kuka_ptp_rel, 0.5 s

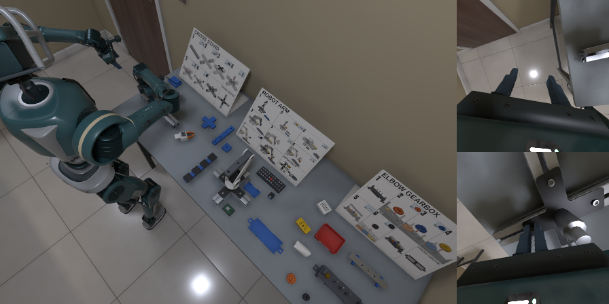R joints 72 3 -97 72 -105 77 96, 454 44 59, 0 0 -100, -42 -91 0, 8. L joints 78 60 -90 110 -117 72 13, 494 276 169, 34 4 -94, -62 -74 -26, 60. Torso joints 466. Base. Camera -97 -740 1158, 41 20 -89, 53 -85 5

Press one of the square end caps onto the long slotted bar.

R: PTP_REL {A1 -0.23, A2 -0.12, A3 0.32, A4 -0.13, A5 -0.19, A6 0.26, A7 4.74}
R: GRIP(23.1)
